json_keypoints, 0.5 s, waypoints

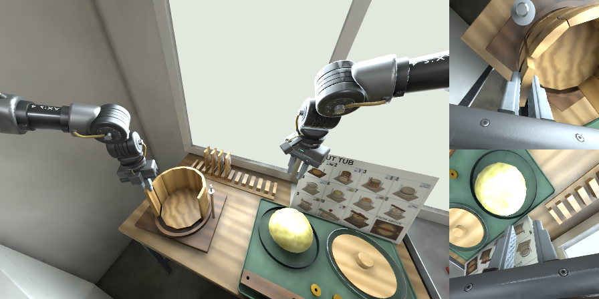R 501 -194 314, -1 -1 -100, 70 71 -1, 25. L 467 337 210, 0 0 -100, 31 -95 0, 12. Base. Camera 136 8 682, 78 7 -62, 9 -100 0
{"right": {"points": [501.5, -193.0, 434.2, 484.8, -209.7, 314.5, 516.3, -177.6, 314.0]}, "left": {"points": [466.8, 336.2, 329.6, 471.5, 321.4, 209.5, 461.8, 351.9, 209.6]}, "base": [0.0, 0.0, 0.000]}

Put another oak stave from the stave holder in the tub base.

{"right": {"points": [501.3, -192.9, 434.5, 484.5, -209.7, 314.7, 516.0, -177.5, 314.2]}, "left": {"points": [470.2, 334.6, 325.4, 473.2, 325.4, 205.3, 467.1, 344.5, 205.4]}}
